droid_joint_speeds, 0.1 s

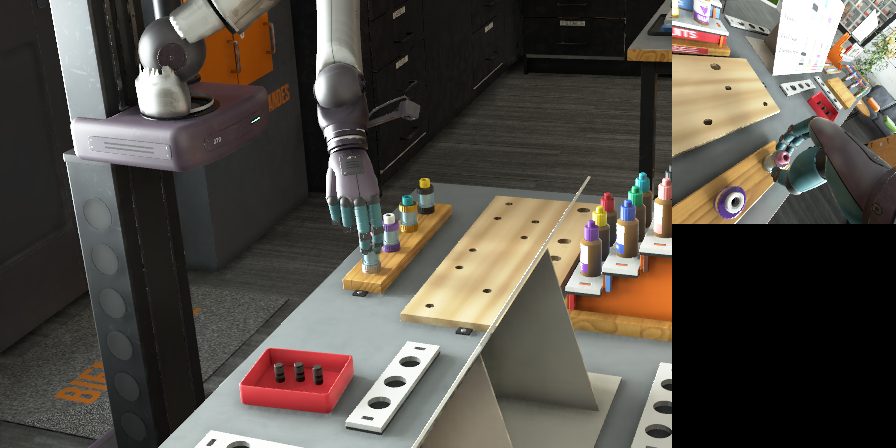R joints -36 59 -62 114 -97 -19 162, 511 -159 66, 1 2 -100, 55 -84 -1, 22, tips 15 28 124, 24 65 125, 6 65 125, -10 43 56, -22 42 51. Torso joints 681. Base. Camera 1266 -1505 733, -48 79 -38, 87 49 -8

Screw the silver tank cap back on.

[0.03, 0.13, -0.21, 0.10, 1.16, -0.59, -1.70, 0.71, -0.002, -0.018, 0.003, 0.001, 0.024, 0.001, 0.000, 0.022, 0.001, 0.000, 0.000, 0.000, 0.000, 0.000, 0.000, -0.001, 0.000, 0.000, 0.00]
